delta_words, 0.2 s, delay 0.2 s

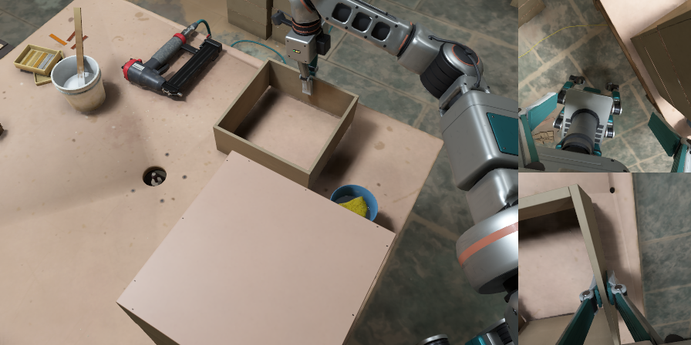R 127 871 785, 12 99 -7, 52 0 86, 8. L 190 687 2, 6 100 2, -24 0 97, 144. Camera 945, 0 85 52, 100 0 0

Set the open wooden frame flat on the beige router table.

R down 8 tipnear 1 tipleft 1 close 8 L right 0
